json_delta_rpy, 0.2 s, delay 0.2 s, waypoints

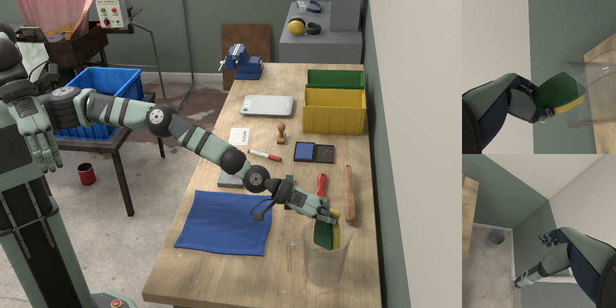R 457 91 492, 0 0 -100, 100 0 0, 81, tips 13 -10 103, 18 89 104, 3 90 105, -11 90 102. L 697 624 186, 23 69 -69, -95 -1 -32, 23, tips 13 -15 105, 12 -64 105, 5 -37 54, -8 -36 48. Camera 1294 11 980, -71 42 -57, 55 83 -7

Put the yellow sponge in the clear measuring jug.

{"right": {"position": {"x": -1.1, "y": 0.3, "z": 0.1}, "rotation": {"roll": 0.1, "pitch": -0.1, "yaw": 0.0}}, "left": {"position": {"x": 1.5, "y": -2.1, "z": -15.9}, "rotation": {"roll": -0.1, "pitch": -0.1, "yaw": 0.0}, "grip": 0.13, "thumb": {"thumb_x": 0.0, "thumb_y": -4.0, "thumb_z": 0.0}, "index": {"index_x": 1.1, "index_y": 3.2, "index_z": 0.1}, "middle": {"middle_x": 0.0, "middle_y": 0.0, "middle_z": 3.0}, "ring": {"ring_x": 0.0, "ring_y": 1.3, "ring_z": 3.2}}}
